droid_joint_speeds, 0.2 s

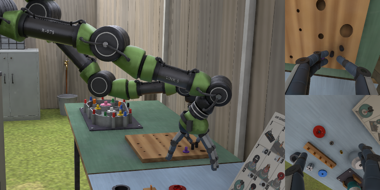R joints 3 73 3 11 -114 18, 708 -237 133, 0 -1 -100, 94 -34 0, 126, tips 0 -75 146, 12 74 147, -12 74 147. L joints -4 37 62 -15 -67 -154, 728 195 65, -9 -2 -100, 94 34 -9, 20, tips 0 19 145, 12 -18 147, -12 -18 146. Torso joints 655. Base. Camera 668 -1392 567, -10 97 -20, 99 11 3

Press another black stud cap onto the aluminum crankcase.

[0.00, 0.00, 0.00, 0.00, 0.00, 0.00, 0.00, 0.000, 0.000, 0.000, 0.000, 0.000, 0.000, 0.000, 0.000, 0.000, 0.00, 0.00, -0.10, -0.01, 0.09, 0.03, 0.85, 0.000, 0.000, 0.000, 0.000, 0.000, 0.000, 0.000, 0.000, 0.000, 0.000, 0.000, 0.000, 0.00]
